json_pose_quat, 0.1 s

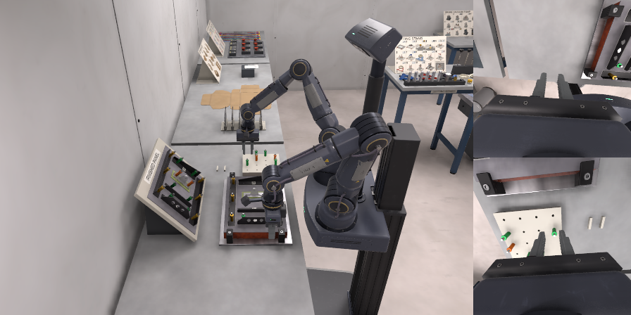R 463 -313 974, 0 1 -100, 99 13 0, 28. L 299 355 1074, 0 0 -100, 13 -99 0, 22. Base. Camera 255 1279 1966, 14 -83 -54, -99 -15 -3
{"right": {"position": [0.463, -0.313, 0.974], "rotation": [0.002, -0.659, -0.752, -0.003], "gripper": 0.028}, "left": {"position": [0.299, 0.355, 1.074], "rotation": [0.001, -0.998, -0.064, 0.001], "gripper": 0.022}, "base": [0.000, 0.000, 0.000]}

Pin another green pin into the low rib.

{"right": {"position": [0.470, -0.338, 0.952], "rotation": [0.000, -0.659, -0.752, -0.002]}}
